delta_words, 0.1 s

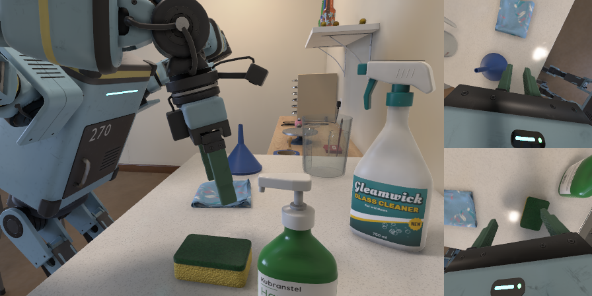R -9 151 412, 21 98 3, 21 -2 -98, 90. L -59 99 792, 12 92 -38, -99 14 4, 24. Camera 261, -1 24 97, 100 3 0

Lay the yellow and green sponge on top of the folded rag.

R left 12 down 9 near 25 tipaway 1 cw 14 tipleft 1 L left 25 up 3 away 26 tipaway 0
